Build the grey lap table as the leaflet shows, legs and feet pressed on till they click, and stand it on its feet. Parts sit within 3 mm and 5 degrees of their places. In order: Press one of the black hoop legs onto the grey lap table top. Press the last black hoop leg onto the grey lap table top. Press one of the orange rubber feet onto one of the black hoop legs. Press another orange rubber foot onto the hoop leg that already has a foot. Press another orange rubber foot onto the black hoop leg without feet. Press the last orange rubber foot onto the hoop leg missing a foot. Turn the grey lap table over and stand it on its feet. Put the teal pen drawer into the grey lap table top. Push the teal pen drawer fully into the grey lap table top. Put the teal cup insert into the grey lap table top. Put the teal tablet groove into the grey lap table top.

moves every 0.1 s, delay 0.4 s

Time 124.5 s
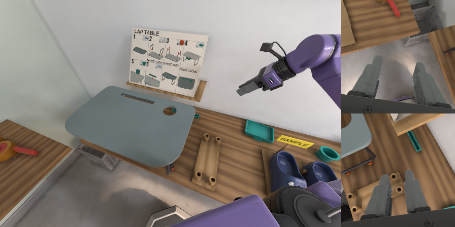C547 R570576353454582534558500581024e628570268 L364571267462582543575499567050e380575175 E484547

hold
hold
R508510501
R517522503
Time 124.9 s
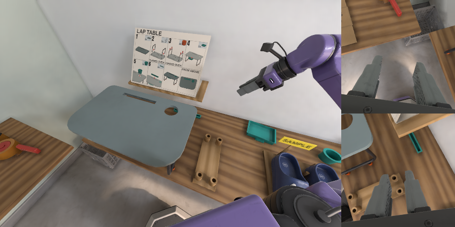C547 R570576353454582534558500581024e628570268 L364571267463582544575499566050e380575175 E484547

R529537505500499500500
R538547507
R544554509500498500500
R546557509500498500504
R547558509
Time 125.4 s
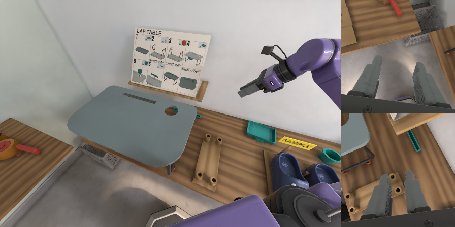C547 R574581354454582533558500581024e629570264 L364571267463582544575499566050e380575175 E484547

R546557509500498500500e500498493
R547557509
R547557509500498500500
R547557509500498499500
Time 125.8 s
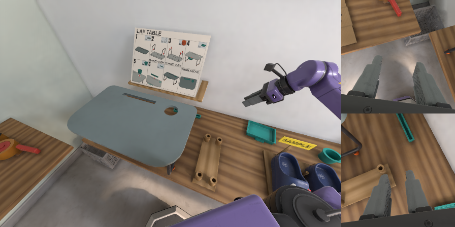C547 R586596357453582532556500583028e630570259 L364571267463582544575499566050e380575175 E484547

R546558509500498499500
R546558509500498499503
R545558508500498500500
R543558506500497500495
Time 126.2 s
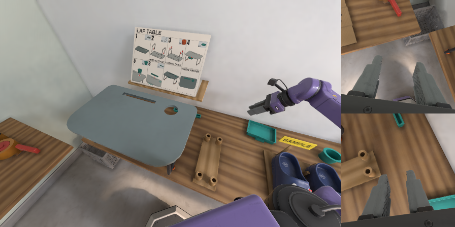C547 R603616360451582531554501584028e630570259 L364570267463582544575499566050e380575176 E484547

R539557505
R531550502501498499500
R522539500
R512524498501499499500
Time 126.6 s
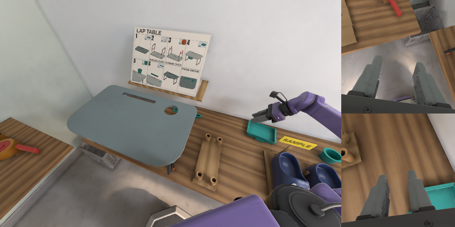C547 R617634363450582529552501585028e629573266 L364570267463582544575499566050e379575176 E484547

hold
hold
hold
R500500500
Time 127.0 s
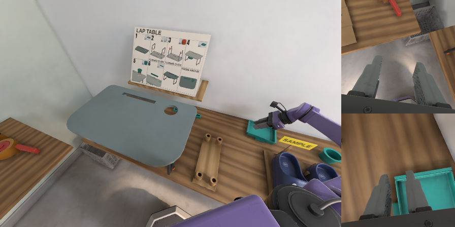C547 R625648363450582529550500586026e627575271 L364570267463582544575499566050e379575176 E484547

hold
R501506498
R502516493499500500500
R503527489
R504534488
R504534490
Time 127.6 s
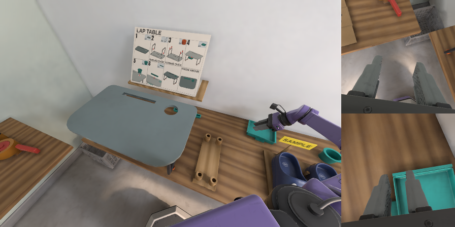C547 R626649363450582529550500587026e627576272 L364570267463582544575499566050e379575176 E484547

R503530493
R502522495
hold
hold
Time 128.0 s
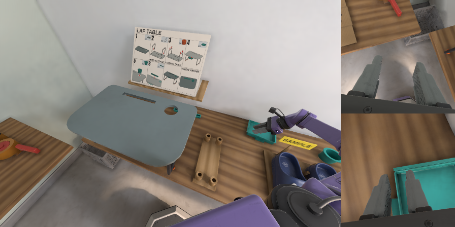C547 R627658360450582528550500587026e627577274 L364570267463582544575499566050e379575176 E484547

hold
hold
R500500500500500500474
hold
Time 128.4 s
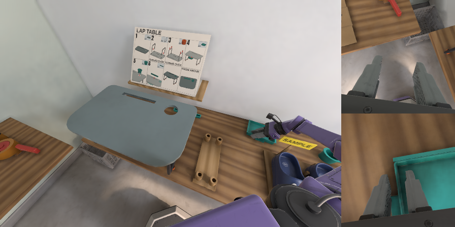C547 R628664358450582528550500587026e626578275 L364570267463582544575499566050e379575176 E484547

hold
hold
hold
hold
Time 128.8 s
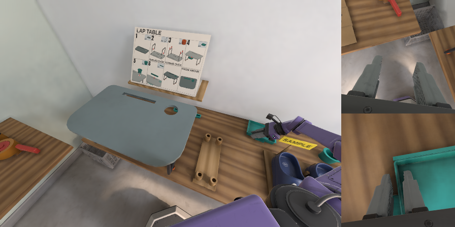C547 R628665358450582528550500587004e626578275 L364570267463582544575499566050e379575176 E484547

R497486502500499500500
R491471504e504492491
R479454509500497500500e506489486
R466444511500495500500e505489486
R455440511500493500500e504491485
R448439508500492500500e503492486
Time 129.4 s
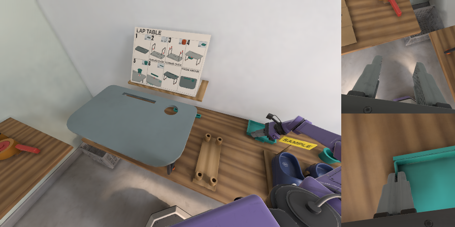C547 R627662359450582528550500587002e626578274 L364570267463582544575499566050e379575176 E484547

R444441503500492500500e503492487
R442442498500493500500
R439445492500494500500
R438448488500494500500
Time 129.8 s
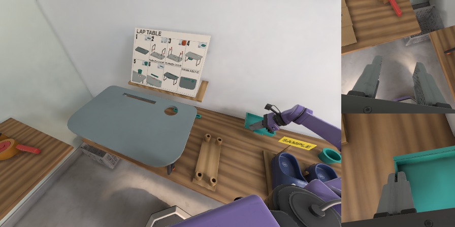C547 R615645362449582525544500590002e628575269 L364571267463582544575499566050e380575175 E484547

R436451484500494501500
R435453481500495501500
R434456478500495501500e500496496 Le499500500
R433457475500495500500e499496499
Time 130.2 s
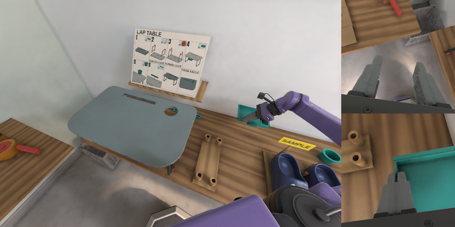C547 R596628360448582522538500592002e629574265 L364572267463582544575499566050e380575175 E484547

R433460472e499496503
R432463470500496501500
R432465469500496501500
R432467468500496501500
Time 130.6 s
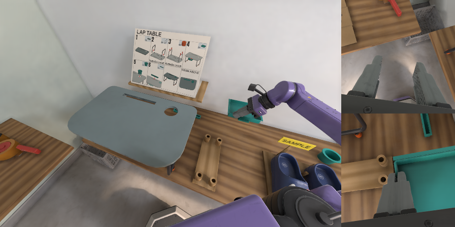C547 R578615355446582519534500594002e629574263 L364572267463582543575499566050e380575175 E484547

R432468466
R432470465500497501500
R431472463
R431474463500497501500
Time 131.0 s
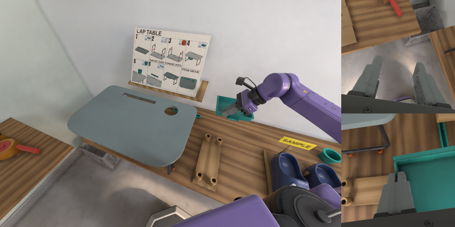C547 R554601344446582517529500596002e629572266 L364571267463582544575499566050e380575175 E484547

R431476462
R431478462500498500500
R431480461e468493559
R431482460e459491562
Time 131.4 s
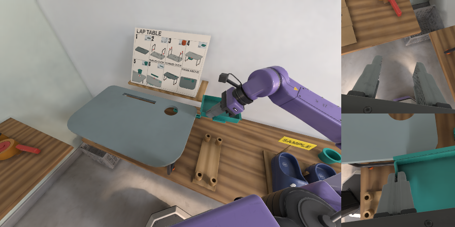C547 R535593335445582516527500596002e627572273 L364571267463582544575499566050e380575175 E484547

R430484459500499501500e451489562
R430485459e442485560
R430487459
R430489459
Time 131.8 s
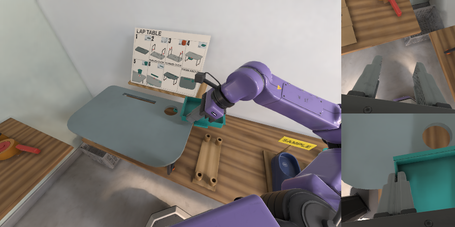C547 R511585321446583515526500597002e617570294 L364571267463582544575499566050e380575175 E484547

R430493459
R429495459500501501500
R429498459
R429501459500502501500
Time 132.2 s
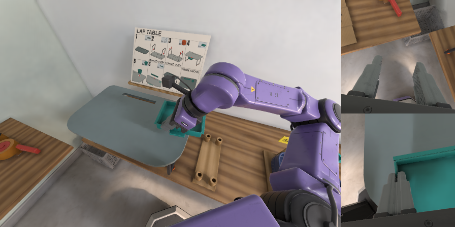C547 R489581308445582514525500597002e597564312 L364571267463582543575499566050e380575175 E484547

R429505460500502500500
R429509461500503500500e414484499
R429515464500503500500
R430520466500504501500
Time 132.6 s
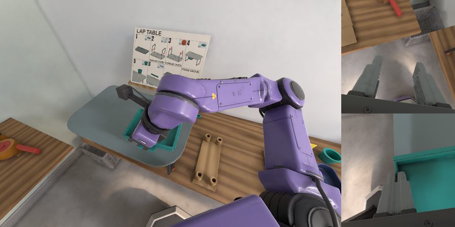C547 R466580295445582515526500596002e571555321 L364571267463582543575499566050e380575175 E484547

R431528470501505501500
R434535474501506501500
R438546482501507501500
R445554490500508501500
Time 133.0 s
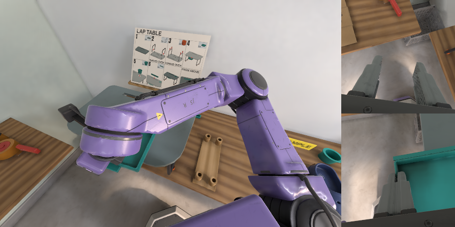C547 R447583284446583516529500596002e550551320 L364571267463582543575499566050e380575176 E484547

R455560501500508501500
R468558509500508501500
R483544518
R496527522
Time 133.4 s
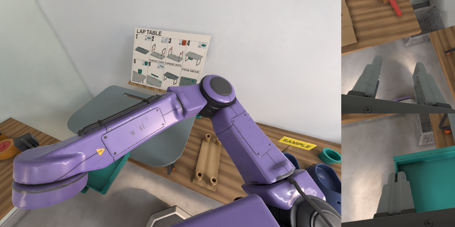C547 R426594276447582520535500594002e526551314 L364571267463582543575499566050e380575176 E484547

R503511519501502500500
R504504512
hold
hold
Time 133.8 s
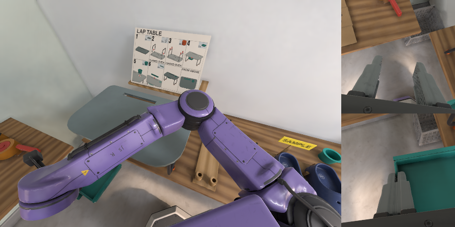C547 R416611277448582524542501591002e515560309 L364571267463582544575499566050e380575175 E484547

hold
hold
R502500501
R503500503500499500500
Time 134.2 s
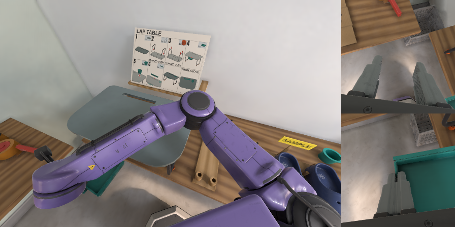C547 R416613281448582525544500590002e516561311 L364571267463582544575499566050e380575175 E484547

R504500505
R504500507
R504499507
R503498506
R503496505
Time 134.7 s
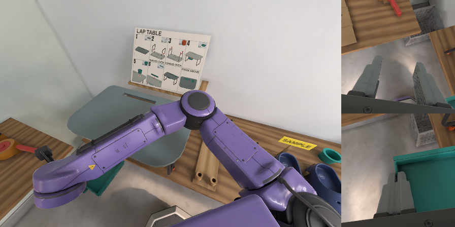C547 R417613282448582525543500590002e517561311 L364571267463582544575499566050e380575175 E484547

R502496506
R502497506
R502499507
R501500507
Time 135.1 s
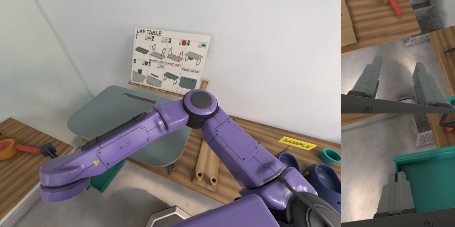C547 R418613284448582524543500590002e519562312 L364571267463582544575499566050e380575175 E484547

R500500507
R500500506500499500500
R502499505500497500500
R505499504500496500500
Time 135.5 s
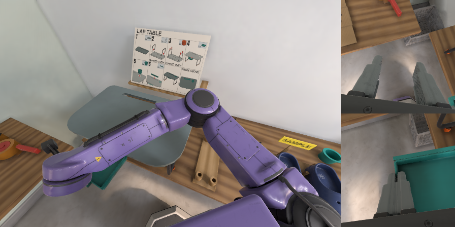C547 R418612286448582524543500590002e520561313 L364571267463582544575499566050e380575175 E484547

R506499503501495500500
R507500503501495500500
R506500504
R506501505500498500500
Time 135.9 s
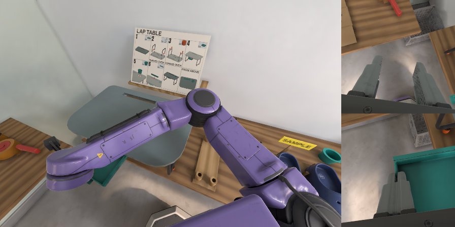C547 R418612288448582524542500591002e522562314 L364571267463582544575499566050e380575176 E484547

R505501505
R505501505
R503500504
hold
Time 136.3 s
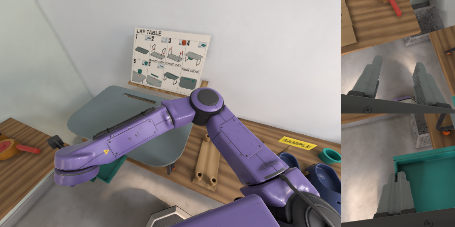C547 R420612289446582522537500593002e525562316 L364571267463582544575499566050e380575175 E484547

hold
hold
R505500510
R509500520
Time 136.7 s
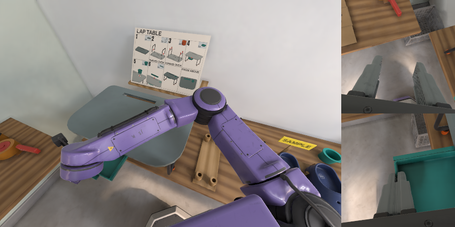C547 R422612290447582521537500593002e526562316 L364571267463582544575499566050e380575175 E484547

R513500530
R514500533
R513500530
R510500523500500500514
R506500514500500500509
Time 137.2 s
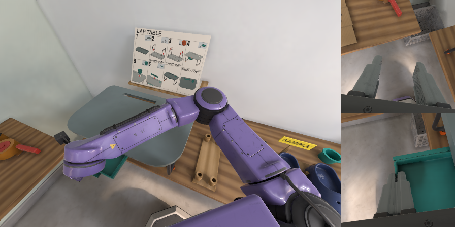C547 R423612294447582521537500593002e530563318 L364571267463582544575499566050e380575176 E484547

hold
R501500503
R500498501
R500487501
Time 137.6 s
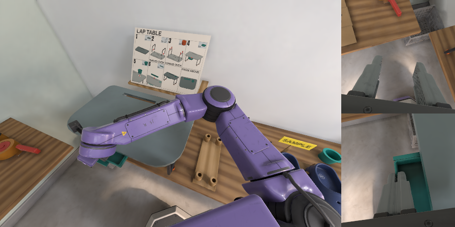C547 R426612302447582521537500593014e534564320 L364571267463582544575499566050e380575175 E484547

R502476496500502500500
R509475475500512500500
R517484452500524500500
R519504446500533500500
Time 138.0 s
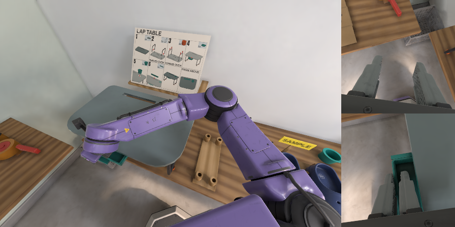C547 R427612304447582521537500593011e536564321 L364571267463582544575499566050e380575175 E484547

R517521455500536500500
R511532474500528500500
R506534490
R505525503
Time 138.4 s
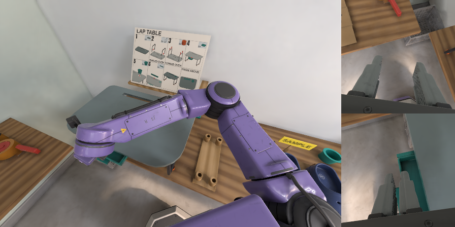C547 R430606296450582528549500587011e531556317 L364571267463582543575499566050e380575175 E484547

R506514512
R509505519
R511500524
R511500526
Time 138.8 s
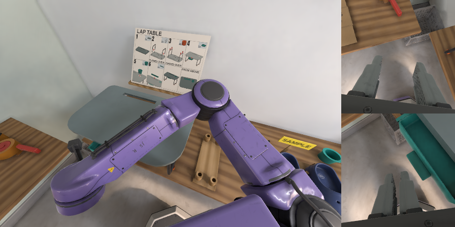C547 R434613287460582541572500570011e523555313 L364571267463582544575499566050e380575176 E484547

R510500526
R508500521
R507500515
R504500508
